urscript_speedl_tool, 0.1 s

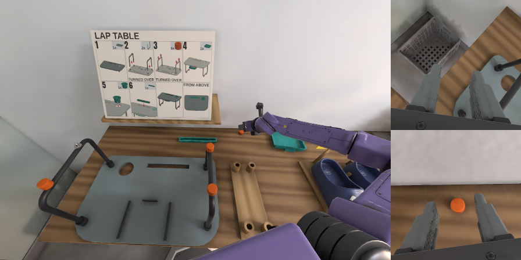R 271 543 530, -9 76 65, 99 -1 14, 50. L -518 299 156, -29 82 49, 86 0 51, 40. Base. Head -16 47. Camera 621, 0 73 68, 100 0 0

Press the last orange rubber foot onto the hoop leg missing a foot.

speedl(in_tool([-0.001, -0.003, 0.009, 0.00, 0.00, 0.00]), a=5) # right
rq_move(120) # right
speedl(in_tool([0.000, 0.000, 0.000, 0.00, 0.00, 0.00]), a=5) # left
rq_move(146) # left
set_base([0.000, 0.000, 0.00])
set_head([0.00, 0.00])
